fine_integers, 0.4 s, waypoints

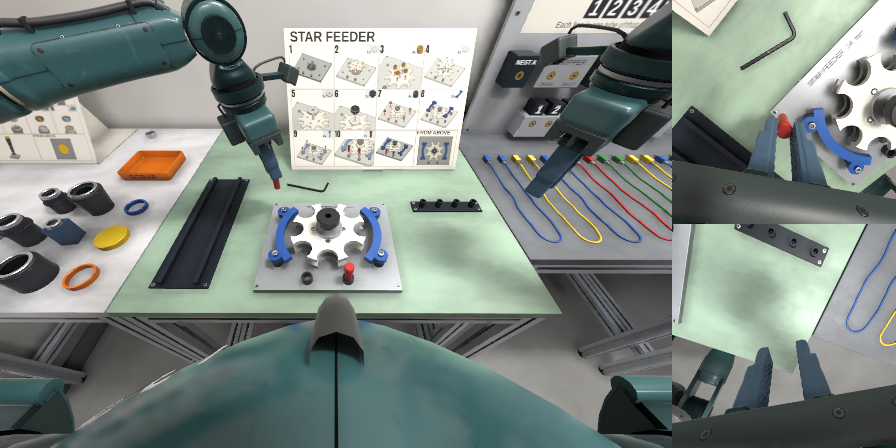R 368 -288 163, 2 1 -100, 56 -83 0, 26. L 474 118 108, 7 -11 -99, -86 -52 0, 15. Base. Head 0 49. Camera 107 0 372, 66 0 -75, 0 -100 0
36769,-28836,16308,-30005,-9255,-286,2578,47442,11795,10783,26757,-15121,1838,1482,0,0,0,6,8496

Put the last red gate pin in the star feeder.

36762,-28827,16301,-30013,-9257,-291,2578,32561,6127,10553,22264,-20641,1568,848,-3,-1,0,-13,8480
